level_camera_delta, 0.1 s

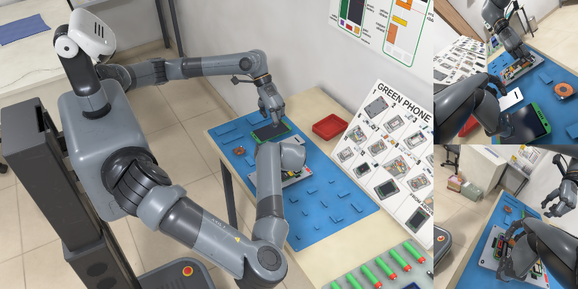R 65 950 818, -5 100 -3, -26 1 96, 20, tips 17 21 108, 26 70 110, 6 44 66, -13 41 59. L 93 895 1041, 0 100 0, -51 0 86, 22, tips 17 -19 108, 26 -73 110, 6 -44 75, -13 -40 67. Base. Camera 981, -7 69 72, 99 11 0

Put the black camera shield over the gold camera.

R494502504500500500485t500502499i500495498m500500500r500500500 L500500500500500500501t500501500i500500500m500500500r500500500 B500500500
